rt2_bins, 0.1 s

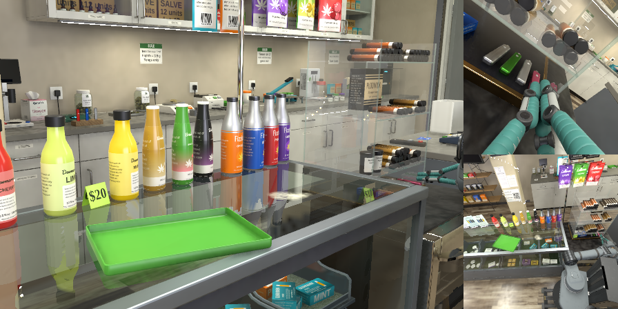R -269 -606 53, 22 -96 -19, -14 -22 97, 2. Base. Camera 1094 449 442, -49 -85 -19, -87 50 1

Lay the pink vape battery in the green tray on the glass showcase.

0 129 124 128 134 135 130 255 128 128 128
